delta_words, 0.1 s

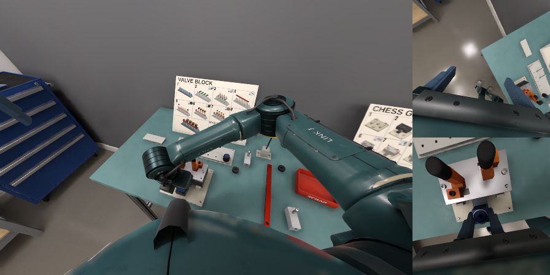R -93 467 231, 8 97 23, 95 -1 -31, 29. L -460 188 217, -13 97 22, 87 0 50, 110. Base. Head -10 45. Camera 1398, 0 71 71, 100 0 0

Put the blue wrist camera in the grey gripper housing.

R down 6 close 29 L right 0 B500500500
